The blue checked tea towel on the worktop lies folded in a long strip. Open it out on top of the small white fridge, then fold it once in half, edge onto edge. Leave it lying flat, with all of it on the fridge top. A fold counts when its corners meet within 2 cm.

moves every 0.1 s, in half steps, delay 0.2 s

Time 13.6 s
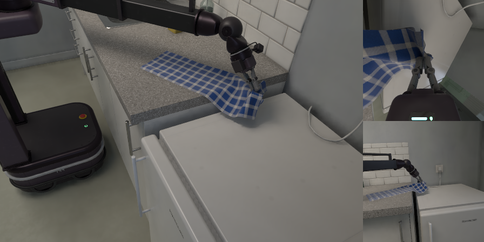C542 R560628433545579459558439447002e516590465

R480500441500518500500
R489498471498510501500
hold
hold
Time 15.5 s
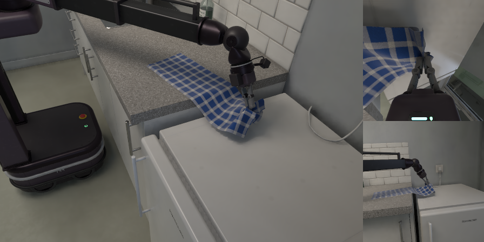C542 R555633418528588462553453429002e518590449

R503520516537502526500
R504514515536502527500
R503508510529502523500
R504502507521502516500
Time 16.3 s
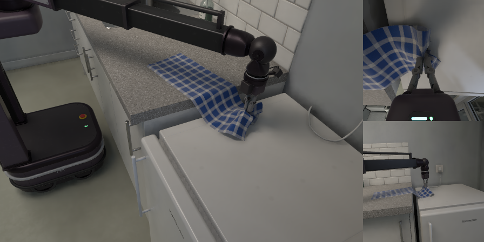C542 R556639423500600501558500419002e534590435

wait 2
R500504500
R500518500e500518500
R500536500e500534500
R500548500e500544500
R500550500e500546500
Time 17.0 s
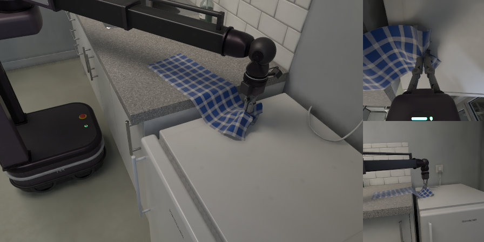C542 R556640423500600500558500419002e534591434

R500544500e500544500
R500534500e500534500
hold
hold
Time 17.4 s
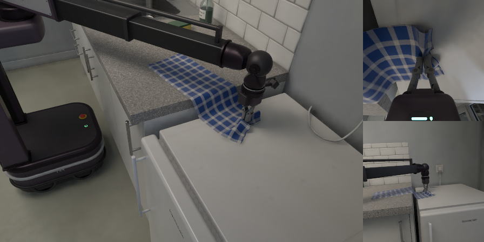C542 R556650423500600500558500419002e534601434

hold
hold
hold
R500504500
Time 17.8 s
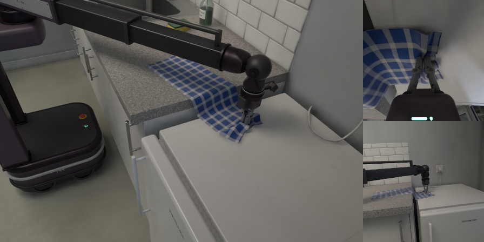C542 R556652423500600500558500419002e534603434

R500508500
R500508500
hold
hold
R500506500500500500534
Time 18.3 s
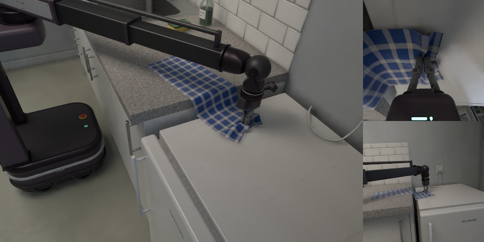C542 R556652423500600500558500419002e534604434

hold
hold
hold
hold
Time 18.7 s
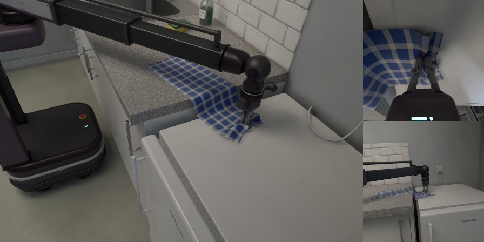C542 R556652423500600500558500419007e534604434

hold
R503500500500500500497
hold
hold
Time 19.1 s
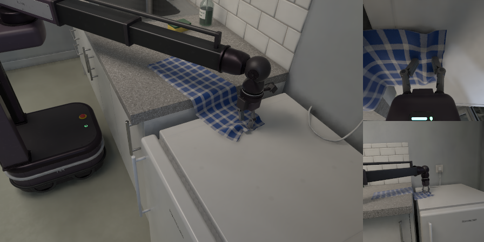C542 R556653423500600500558500419035e534604434

R500500500
hold
hold
hold
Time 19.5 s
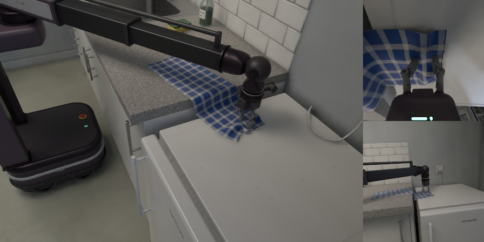C542 R556653423500600500558500419033e534604434

hold
R500500500492498494500
R498498501482492484500
R496492501471484475500
R496486498463474471504
R495478497459464472500
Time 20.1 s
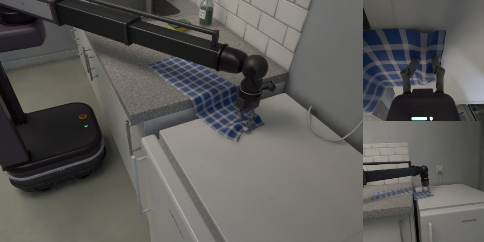C542 R556653423506600495560492420033e531604437

R495472494458454475500
R495470488458446483496
R494470484455444490510
R494470484453442497500
